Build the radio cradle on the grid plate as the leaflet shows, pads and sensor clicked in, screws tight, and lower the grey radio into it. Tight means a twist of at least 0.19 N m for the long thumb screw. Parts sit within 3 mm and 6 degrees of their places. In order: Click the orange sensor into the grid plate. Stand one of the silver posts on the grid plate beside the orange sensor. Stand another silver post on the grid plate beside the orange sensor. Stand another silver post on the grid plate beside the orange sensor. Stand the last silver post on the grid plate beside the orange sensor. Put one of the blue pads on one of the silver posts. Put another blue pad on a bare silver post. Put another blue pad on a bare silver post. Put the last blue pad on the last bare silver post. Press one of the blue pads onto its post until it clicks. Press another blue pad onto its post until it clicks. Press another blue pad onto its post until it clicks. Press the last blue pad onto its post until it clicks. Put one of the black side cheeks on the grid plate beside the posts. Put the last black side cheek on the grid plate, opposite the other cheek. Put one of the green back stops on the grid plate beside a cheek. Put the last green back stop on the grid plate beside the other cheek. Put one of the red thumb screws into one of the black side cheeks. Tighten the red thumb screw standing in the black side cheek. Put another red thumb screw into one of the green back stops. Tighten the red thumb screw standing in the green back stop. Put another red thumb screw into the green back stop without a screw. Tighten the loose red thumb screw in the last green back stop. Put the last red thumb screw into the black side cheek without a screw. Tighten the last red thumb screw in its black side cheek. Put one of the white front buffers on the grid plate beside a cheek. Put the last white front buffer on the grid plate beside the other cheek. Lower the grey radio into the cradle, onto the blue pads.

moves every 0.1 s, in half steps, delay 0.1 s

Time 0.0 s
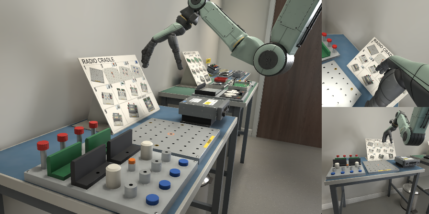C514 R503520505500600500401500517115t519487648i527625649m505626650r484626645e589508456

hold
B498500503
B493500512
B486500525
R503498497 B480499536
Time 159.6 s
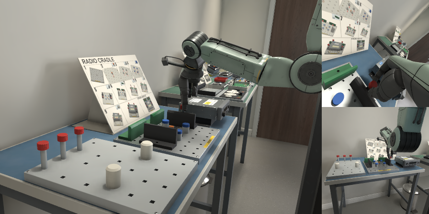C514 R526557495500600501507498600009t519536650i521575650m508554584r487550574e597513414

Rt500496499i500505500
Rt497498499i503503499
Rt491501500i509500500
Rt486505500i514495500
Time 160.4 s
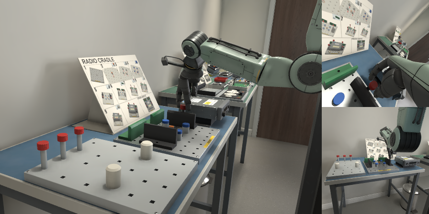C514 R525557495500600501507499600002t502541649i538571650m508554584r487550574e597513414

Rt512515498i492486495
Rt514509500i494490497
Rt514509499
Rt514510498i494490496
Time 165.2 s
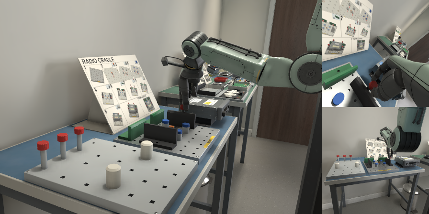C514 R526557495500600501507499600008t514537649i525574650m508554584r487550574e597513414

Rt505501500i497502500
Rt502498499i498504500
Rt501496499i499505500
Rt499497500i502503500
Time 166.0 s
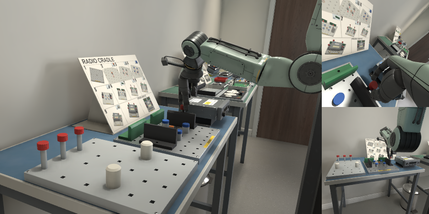C514 R525557495500600501507499600011t507535649i532577650m508554584r487550574e597513414

Rt501511499i500490498
Rt510514498i494487496
Rt513515498i492485495
R500500500t513508500i494490497
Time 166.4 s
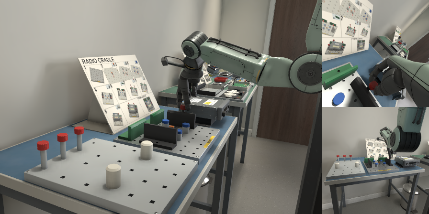C514 R525557495500600501507499600000t505545649i535568649m508554584r487550574e597513414

Rt514508499
Rt515509498i495490496
Rt514511497i494489495
Rt514513496i493488494
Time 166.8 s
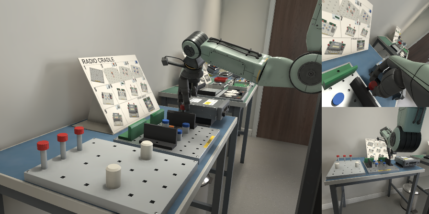C514 R526557495500600502507498600003t508541650i532571650m508554584r487550574e597513414

Rt514514495i494488494
Rt514516495i495487495
Rt513517495i497486495
hold
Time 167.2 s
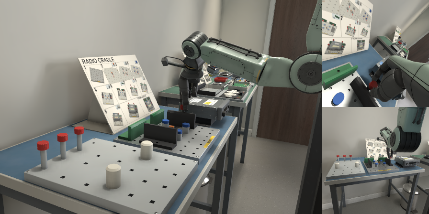C514 R526557495500600501507499600008t515537649i524574650m508554584r487550574e597513414

Rt504499499i498502500
Rt502496499i499505500
Rt501496499i500505500
Rt495499500i505503500
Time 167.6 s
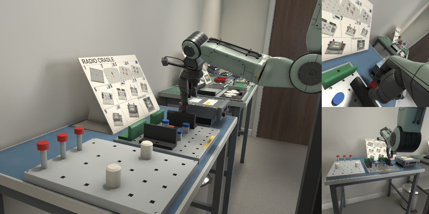C514 R526557495500600501507499600013t519534649i521578650m508554584r487550574e597513414

Rt488503500i511498500
Rt484507500i514493500
Rt487509500i511492500
Rt497510500i504491499
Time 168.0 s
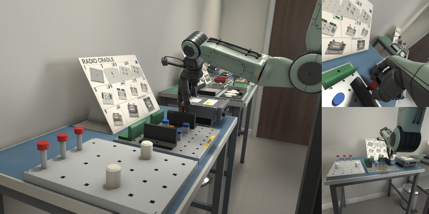C514 R525557495500600501507499600009t504537649i535575650m508554584r487550574e597513414

Rt507513499i496488497
Rt513515498i492485495
Rt514509500i494490497
Rt514508499i495490497
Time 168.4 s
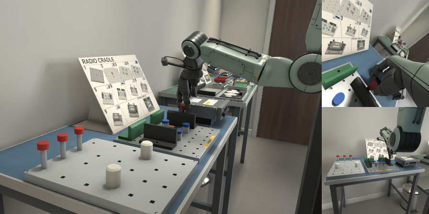C514 R525557495500600501507499600000t505545649i535569649m508554584r487550574e597513414

Ri495490496
Rt513510497i494489495
Rt513512496i493489495
Rt514513496i494488495
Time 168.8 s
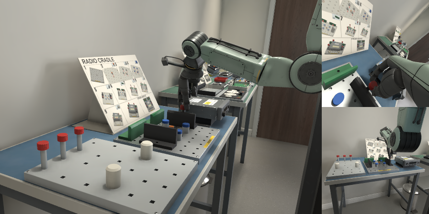C514 R526557495500600501507499600003t509540650i531571650m508554584r487550574e597513414

Rt514515495i495487495
Ri496486495
Rt512518495i497486495
Rt504500500i496502500
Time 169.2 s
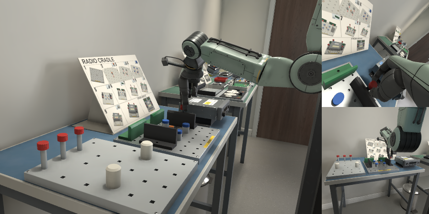C514 R526557495500600501507499600009t516536650i523574650m508554584r487550574e597513414

Rt502498499i498505500
Rt501497499i499505500
Rt498498500i503503500
Rt491501500i509500500
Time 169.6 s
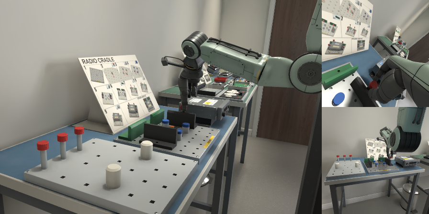C514 R525557495500600501507499600015t518533649i522580650m508554584r487550574e597513414

Rt486505500i514495500
Rt486508500i514492500
Rt493509499i507492499
Rt503512499i499490498
